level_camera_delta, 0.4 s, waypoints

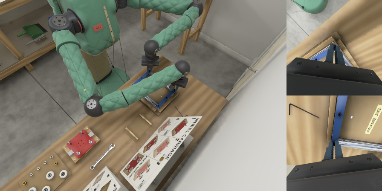R 217 905 564, 0 100 1, -93 0 36, 7. L 56 906 714, -1 100 0, 100 1 -2, 7. Base. Camera 974, 1 87 49, 100 -2 0

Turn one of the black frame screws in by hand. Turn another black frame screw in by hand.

R500500500500534500515 L500499501499534500515 B500500500
